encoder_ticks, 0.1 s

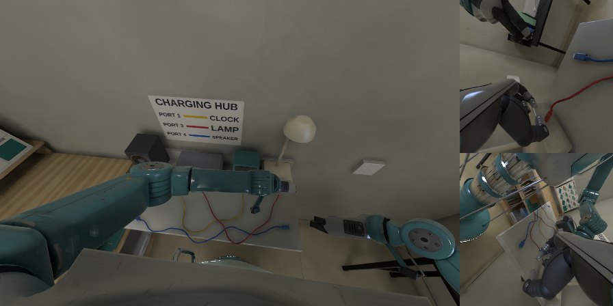R joints -30 53 7 127 78 -54 -85, 292 -279 95, 41 1 -91, -2 100 0, 14, tips 18 26 107, 17 67 108, 7 44 74. L joints 55 2 -90 82 23 -44 -4, 420 -154 67, 50 0 -86, -1 100 0, 9, tips 18 -29 106, 18 -64 108, 7 -43 74. Torso joints 400. Base. Camera 116 9 631, 63 7 -77, 11 -99 0
1710,2653,2130,3498,2937,1437,1082,14,18,26,107,17,67,108,7,44,74,2670,2067,1022,2986,2314,1543,2004,9,18,-29,106,18,-64,108,7,-43,74,400,0,0,2048

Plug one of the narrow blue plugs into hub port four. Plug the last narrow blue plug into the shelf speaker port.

1706,2629,2120,3517,2874,1451,1146,14,18,27,107,17,67,108,7,44,73,2642,2114,1038,3058,2258,1497,2050,10,17,-29,107,18,-64,108,7,-43,74,400,0,0,2048
